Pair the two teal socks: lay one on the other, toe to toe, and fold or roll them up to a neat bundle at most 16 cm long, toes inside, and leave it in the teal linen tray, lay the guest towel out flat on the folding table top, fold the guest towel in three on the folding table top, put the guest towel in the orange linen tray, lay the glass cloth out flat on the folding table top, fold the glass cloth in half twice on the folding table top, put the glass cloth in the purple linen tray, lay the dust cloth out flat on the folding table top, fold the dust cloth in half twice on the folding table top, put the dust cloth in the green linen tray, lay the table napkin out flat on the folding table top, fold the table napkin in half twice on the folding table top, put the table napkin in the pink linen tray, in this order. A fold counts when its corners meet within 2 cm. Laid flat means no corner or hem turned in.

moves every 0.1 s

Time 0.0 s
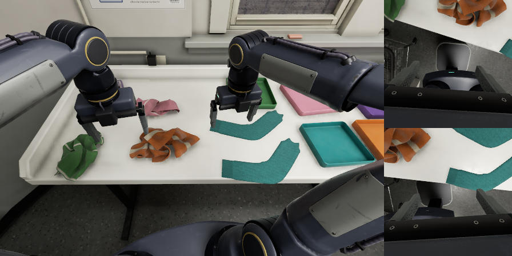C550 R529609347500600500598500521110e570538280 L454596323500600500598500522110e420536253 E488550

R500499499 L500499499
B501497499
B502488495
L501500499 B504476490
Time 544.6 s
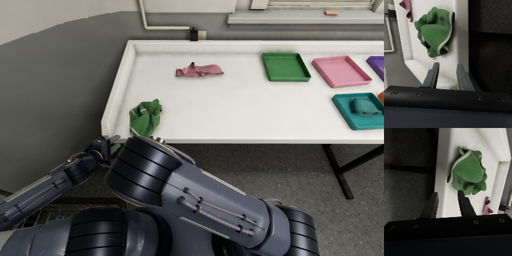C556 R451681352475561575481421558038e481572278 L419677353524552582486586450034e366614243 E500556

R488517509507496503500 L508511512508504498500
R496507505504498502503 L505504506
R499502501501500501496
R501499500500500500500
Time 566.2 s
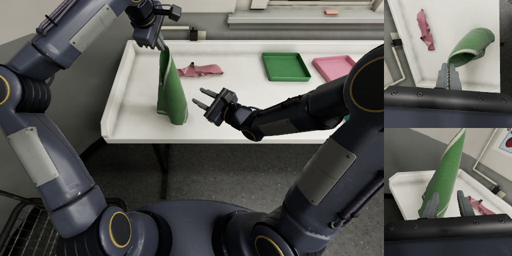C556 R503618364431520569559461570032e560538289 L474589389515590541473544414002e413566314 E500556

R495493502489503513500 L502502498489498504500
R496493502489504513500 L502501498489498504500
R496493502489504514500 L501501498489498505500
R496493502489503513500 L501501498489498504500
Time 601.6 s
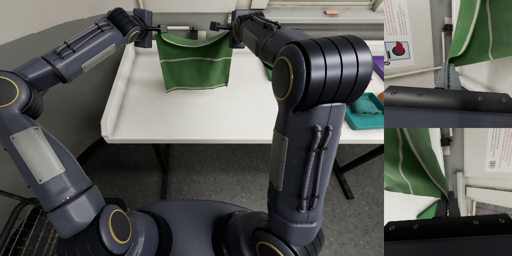C556 R537596428499550587500413550002e542544302 L463596429519550585489587451002e407571314 E500556

R503503526503499500500 L500500525503503499500
R503502528504499500500 L499500528504503499500
R503502528504499500500 L500500527504503500500
R503502528503499500500 L500501527504503500500
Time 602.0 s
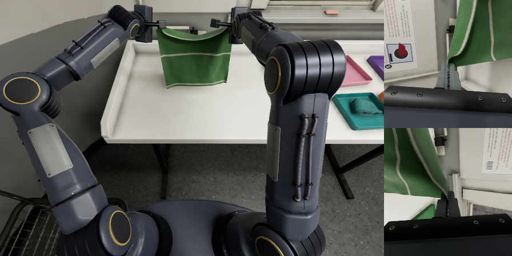C556 R538598440498546589500411546002e543551311 L462596440523546586488589455002e411578321 E500556

R503502528503499500500 L499500528503503499500e516526521
R503502528504499500500 L499500528503502499500e520527521
R502502526 L499500526503502499500e523524520
R502502521503500499500 L500500521503502499500
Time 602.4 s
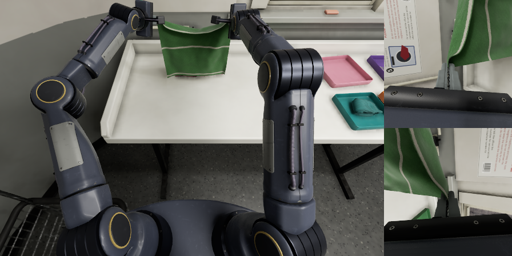C556 R539599452497543590499410543002e545561321 L462597452527543586488590459002e418587329 E500556

R502500514 L499500515
R501500506502500500500 L499500506502500500500
hold
L500499498
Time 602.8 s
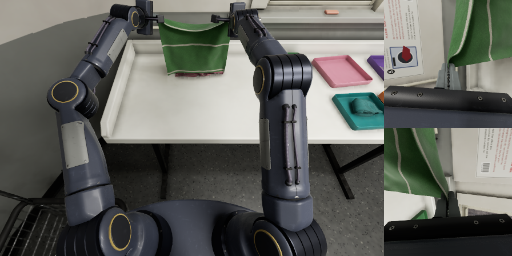C556 R539599456498541591499409541002e545566324 L462597456528541587487591461002e422591331 E500556

hold
hold
hold
hold
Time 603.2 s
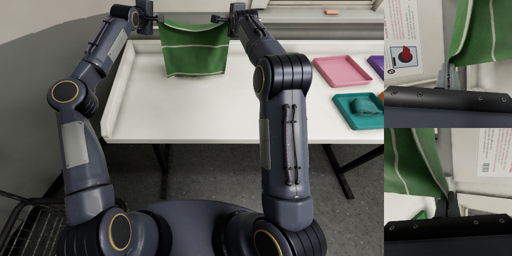C556 R539599456498541591499409541002e545566324 L462597456528541587488591461002e422591331 E500556

hold
hold
hold
hold
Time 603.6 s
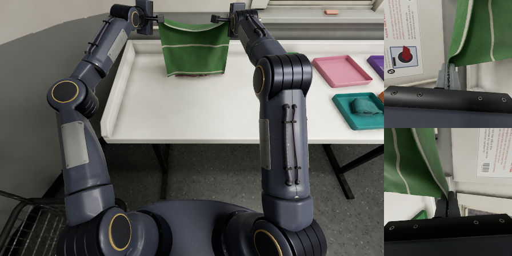C556 R539599456498541591499409541002e545566324 L461597456528541587488591461002e422591331 E500556

hold
hold
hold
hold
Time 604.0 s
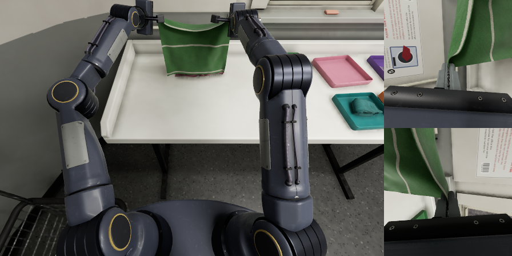C556 R539600456498541591499409541002e545566324 L461597456528541587488591461002e422591331 E500556

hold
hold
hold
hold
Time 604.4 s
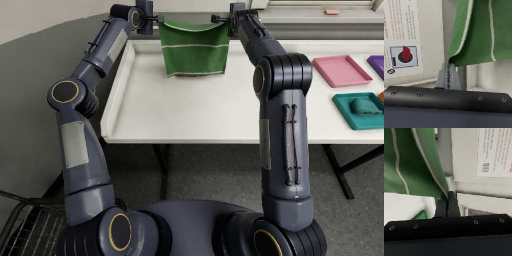C556 R539599456498541591499409541002e545566324 L461597456528541587488591461002e422591331 E500556

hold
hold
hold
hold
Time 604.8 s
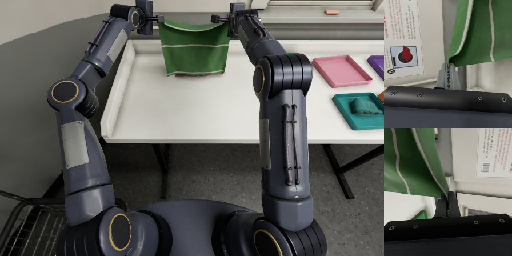C556 R539599456498541591499409541002e545566324 L461597456528541587488591461002e422591332 E500556

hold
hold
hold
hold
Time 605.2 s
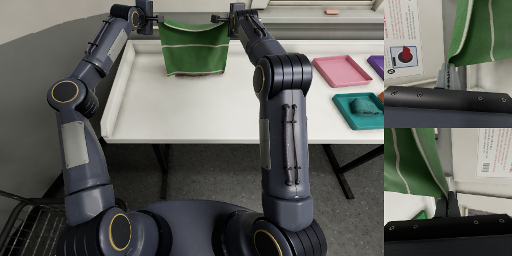C556 R539599456498541591499409541002e545566324 L461597456528541587488591461002e422591332 E500556

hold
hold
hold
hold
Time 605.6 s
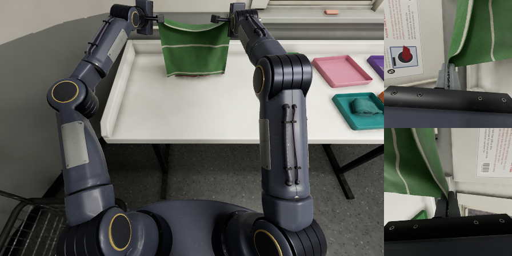C556 R539599456498541591499409541002e545566324 L461597456528541587488591461002e422591332 E500556

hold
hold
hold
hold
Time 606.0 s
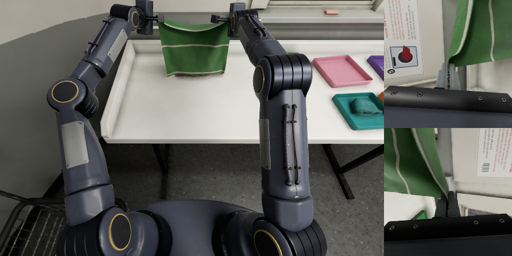C556 R539599456498541591499409541002e545566324 L461597456528541587488591461002e422591332 E500556

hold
R502499508503499500500 L499499508502501499500
R504501515505499500500 L497500516505501499500
R505509509 L498508510
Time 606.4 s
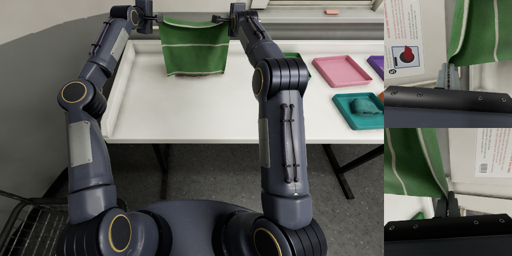C556 R540600460497537593499407537002e546570327 L461598461529537588488593465002e426593333 E500556

R503515495 L498514495
R500520480 L498520480500500500500
R499525472499500500500 L499526471498500500500
R500526469497500500500 L501528469
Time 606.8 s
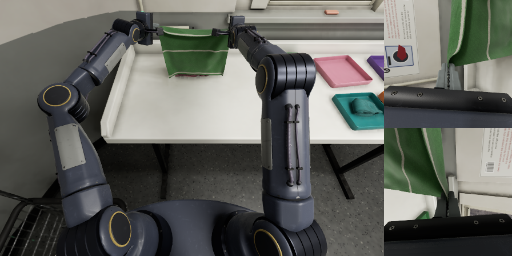C556 R541610453497538593499407538002e546565324 L460607453529538588488592464002e416593330 E500556

R501524470497500500500 L501526470497500501500e474494485
R500522472497500500500 L501524471497501501500e479494487
R500523472 L501524471e482492487
R500522473498500500500 L501524471498500501500e485492488
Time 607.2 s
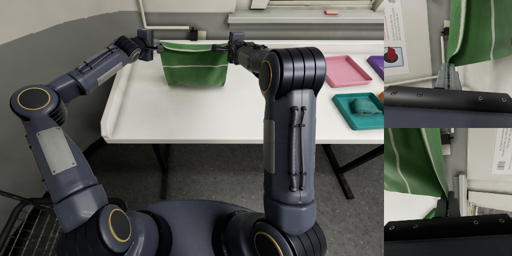C556 R541620441497541591499409541002e545559319 L460618442529541587487591461002e406589323 E500556

R500523473498500500500 L501524472e487495489
R500524473498500500500 L501524473498500500500
R501525472498500500500 L500525472498500500500
R500524473e502497498 L500524473498500501500
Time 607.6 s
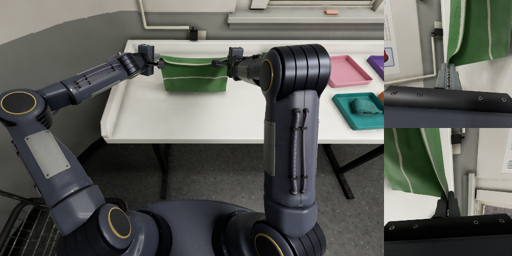C556 R541628432497543590499410543002e543556316 L460627432528543586487590459002e400587318 E500556

R500524473498500500500e502498499 L500524473498500501500
R501525474 L501524473
R501525474498500500500 L500525473498500500500
R501525473 L500526473
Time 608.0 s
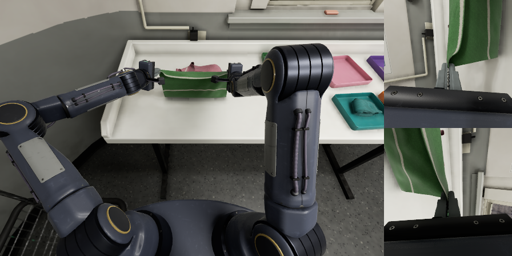C556 R541639421497545589499411545002e544555315 L460638421528546585486589457002e393593314 E500556

R501524474498500500500 L501525473499501501500
R501525473 L501525473499501501500e486523492
R500524473499499500500 L500524473498500501500e487523492
R500525472499500500500 L500525473e488524492
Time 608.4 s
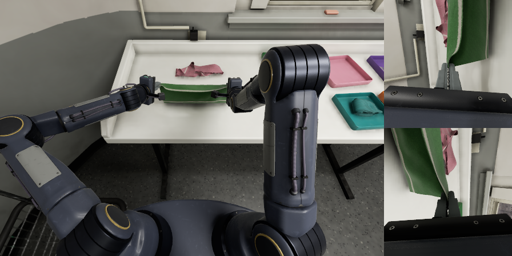C556 R541651409496547588499412547002e543556316 L460650409528548583485588454002e387602311 E500556

R500525473498500500500 L501524474
R500525474 L502525474
R501524475 L501525473499500500500
R501524474499500500500 L500525473
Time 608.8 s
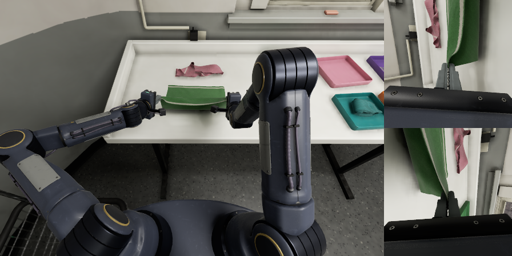C556 R541661398497549587499413549002e541559319 L460660398527549583485587454002e382613307 E500556

R501524473 L500526474499500501500
R500524473 L500526474
R501524474499500500500 L501525474499500500500
R501525473 L501525472499500500500e494541480
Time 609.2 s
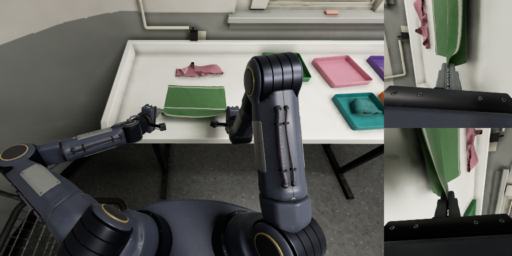C556 R541672388497550587499413550002e539564323 L460671388527550582485587453002e379623301 E500556

R501524472 L501524472e497566469
R500523471 L500524472499500500500e506588455
R500522471 L500523473e519596445
R500516477 L500516478e525577451
